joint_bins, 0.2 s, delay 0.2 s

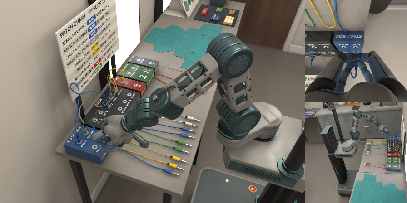R joints -51 11 13 123 25 11 -17, 590 313 974, 64 1 -77, 54 71 45, 7, tips 0 -8 158, 11 0 158, 0 18 156, -19 0 156. Torso joints 589. Base. Camera 215 845 1758, 24 -69 -68, -94 -35 2

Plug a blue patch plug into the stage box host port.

130 128 134 128 128 118 130 0 128 128 128 128 128 128 128 128 128 129 128 128 128 128 128 128
